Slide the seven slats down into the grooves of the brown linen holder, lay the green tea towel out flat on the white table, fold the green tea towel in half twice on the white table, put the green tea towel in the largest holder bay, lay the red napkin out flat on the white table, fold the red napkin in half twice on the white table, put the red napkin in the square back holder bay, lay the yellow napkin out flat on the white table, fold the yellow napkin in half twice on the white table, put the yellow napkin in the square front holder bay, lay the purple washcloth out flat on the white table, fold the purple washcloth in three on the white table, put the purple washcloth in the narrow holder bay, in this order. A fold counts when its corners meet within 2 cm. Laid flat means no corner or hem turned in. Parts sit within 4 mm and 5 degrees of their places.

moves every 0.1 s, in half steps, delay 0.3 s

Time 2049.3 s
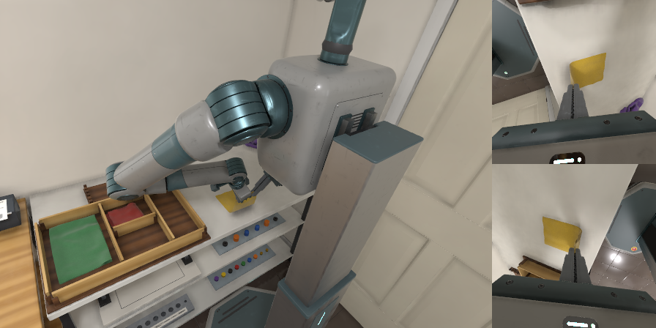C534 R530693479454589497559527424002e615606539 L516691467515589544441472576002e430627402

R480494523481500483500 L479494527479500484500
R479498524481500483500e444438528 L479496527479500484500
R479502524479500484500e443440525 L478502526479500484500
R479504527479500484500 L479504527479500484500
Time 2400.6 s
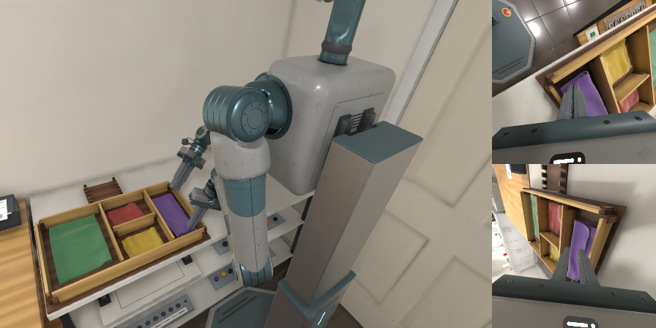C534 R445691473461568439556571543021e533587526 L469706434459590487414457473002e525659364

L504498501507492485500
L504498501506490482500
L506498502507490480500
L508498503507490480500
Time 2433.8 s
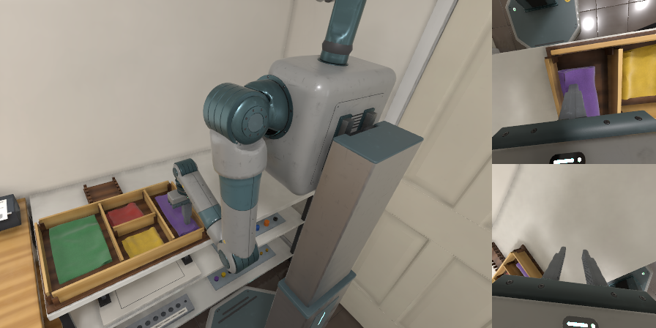C534 R522683505463593508590538480040e591571553 L465709443501600502421503439000e515661376

L502490494502508497514
L503488492504510495507
L502488491502510494494
L503488490502512494500
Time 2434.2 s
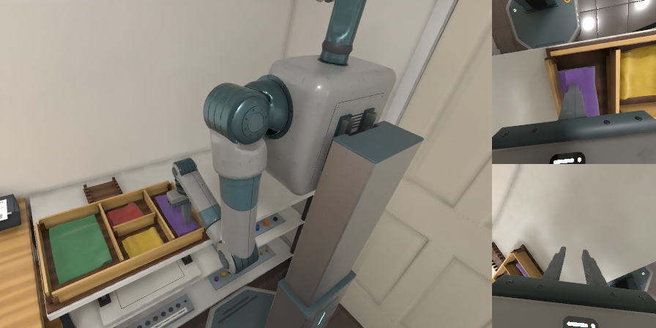C534 R522683505463593508590538480040e591571553 L465708442502600503420503440000e515661375

L503488490502512494503
L504490491502510494500
L507492490502510497505
L508496489502510497500
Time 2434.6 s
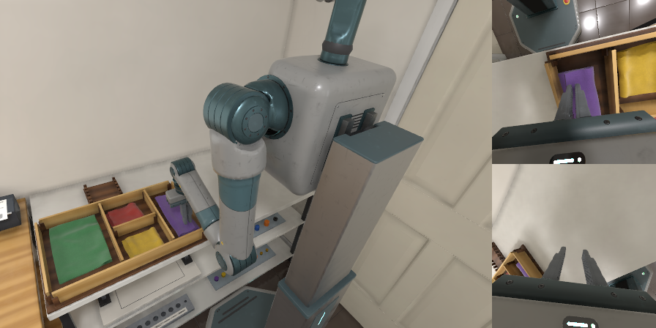C534 R522683505463593508590538480040e591571553 L466706441505600504417507445007e513661374

L510498487502510497504
L510500487502510494500
L510500487502510494505
L508500489501510496500
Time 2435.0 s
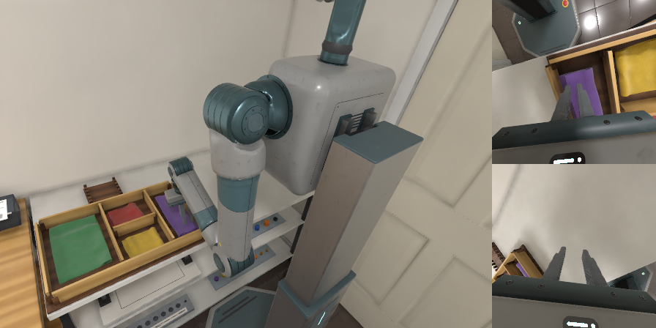C534 R522683505463593508590538480040e591571553 L466704440508600505414509450015e512661372

L507498488502510497504
L508498489502510497500
L507498488502510497500
L507498490502508497500
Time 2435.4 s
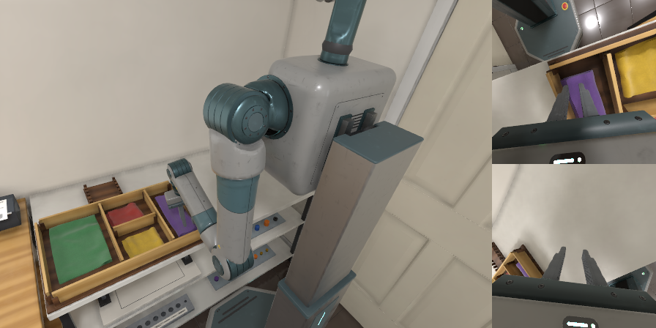C534 R522683505463593508590538480040e591571553 L468705438511599505411512456024e511661370

hold
hold
L500500497500502500505
hold
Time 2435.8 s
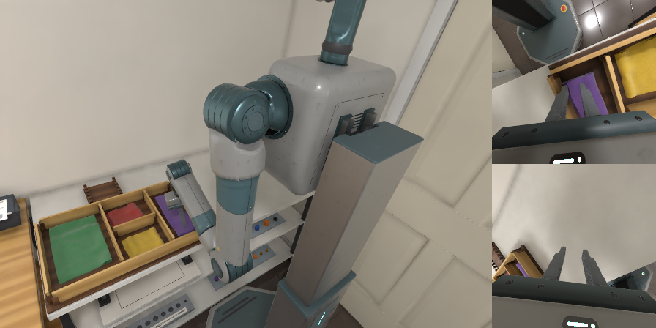C534 R522683505463593508590538480040e591571553 L470704437513599506409514461028e510661368

L500498497500502500497
hold
hold
hold
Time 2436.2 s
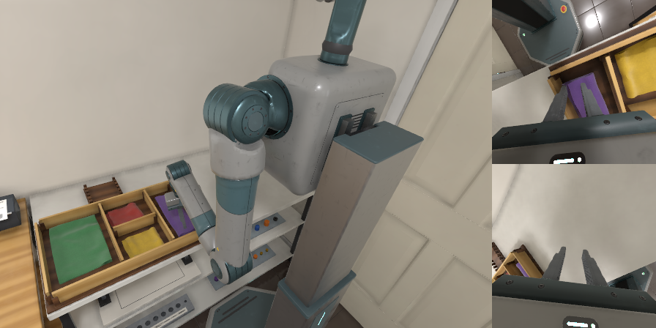C534 R522683505463593508590538480040e591571553 L470705436514599506409515462033e510661367

hold
L501500498501498498500
L501500498500496497503
L503502500500496497500
L502502501500494497495
L503504502501494496500
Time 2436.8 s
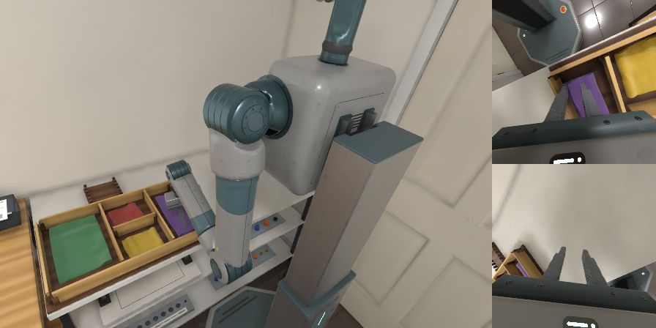C534 R522683505463593508590538480040e591571553 L470704436514599506409515463030e510661367

L503504502501492496500
L504504501502492497500
L503504500501494498500
L503504500501496498500
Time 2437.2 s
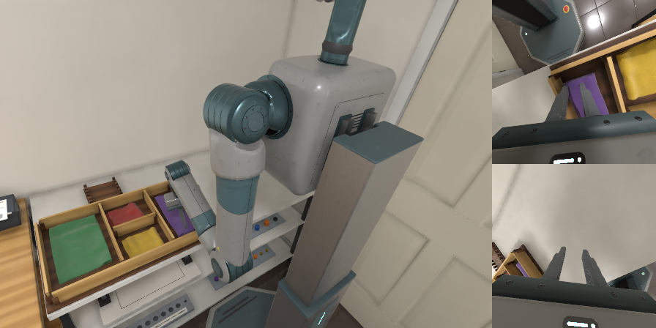C534 R522683505463593508590538480040e591571553 L470705437515599506410516460028e511661368

L501506498
L501506498
L500508497500498500500
L500508497
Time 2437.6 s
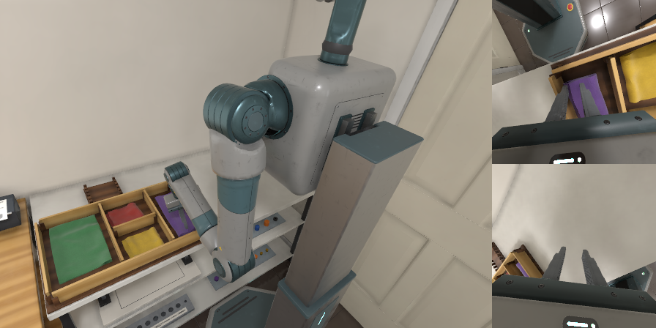C534 R522683505463593508590538480040e591571553 L470706437517598508412519456028e512661369

L500508497
L501506498500500500497
L501506498500500500496
L501506498
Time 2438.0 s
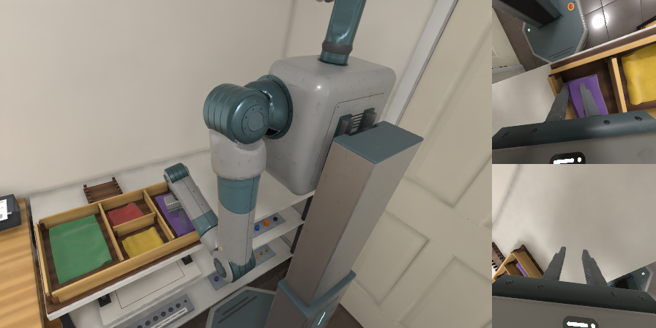C534 R522683505463593508590538480040e591571553 L471707437517598508412519456028e512661369

L500504497500500500503
hold
hold
hold
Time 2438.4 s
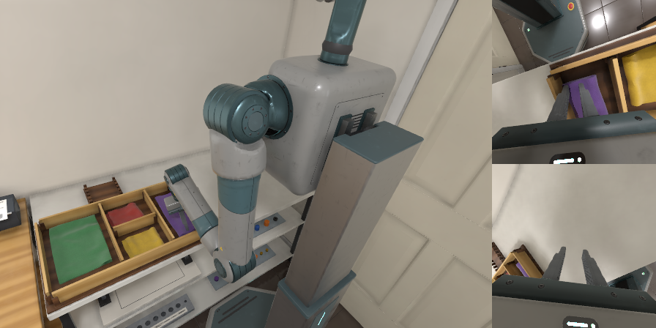C534 R522683505463593508590538480040e591571553 L471708437517598508412519455024e513661369

hold
L500500497501500498497
hold
L500502497
L497502498501502498497
